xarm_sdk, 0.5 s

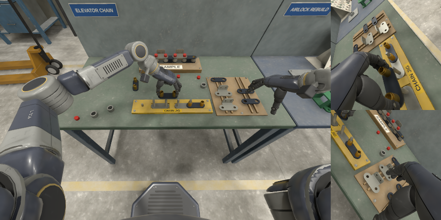R 432 -370 1042, 0 0 -100, 90 43 0, 96, tips 15 -12 123, 21 106 124, 4 106 125, -13 107 122, -28 104 102. L 544 -11 963, 0 0 -100, -7 100 0, 73, tips 14 -4 126, 25 -92 127, 5 -93 126, -10 -43 56, -22 -42 51. Base. Head 0 54. Camera 107 -2 1433, 58 0 -81, 0 -100 0
right.set_servo_cartesian([431.6, -369.5, 1042.0, 179.9, 0.0, 115.5])
right.set_gripper_position(850)
right.move_thumb(15.0, -12.0, 123.1)
right.move_index(21.1, 105.6, 124.2)
right.move_middle(4.0, 106.3, 125.3)
right.move_ring(-12.5, 106.7, 121.6)
right.move_little(-28.1, 104.4, 102.2)
left.set_servo_cartesian([544.4, -11.0, 963.5, -180.0, -0.1, -176.0])
left.set_gripper_position(650)
left.move_thumb(13.9, -4.1, 125.8)
left.move_index(25.2, -91.6, 126.6)
left.move_middle(5.4, -93.5, 125.8)
left.move_ring(-10.1, -43.5, 55.7)
left.move_little(-21.8, -41.7, 50.6)
base.move(0.0, 0.0, 0.0)
head.move(0.0, 54.3)

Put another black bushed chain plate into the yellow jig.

right.set_servo_cartesian([431.4, -369.0, 1042.2, 179.9, 0.0, 115.5])
left.set_servo_cartesian([542.7, -35.5, 948.1, -180.0, 0.1, -179.4])
left.set_gripper_position(514)
left.move_thumb(16.1, -42.8, 120.9)
left.move_index(19.5, -72.2, 126.6)
left.move_middle(8.6, -72.1, 123.5)
left.move_ring(-10.2, -43.7, 55.5)
left.move_little(-21.4, -41.7, 50.5)
base.move(0.1, 0.1, 0.0)
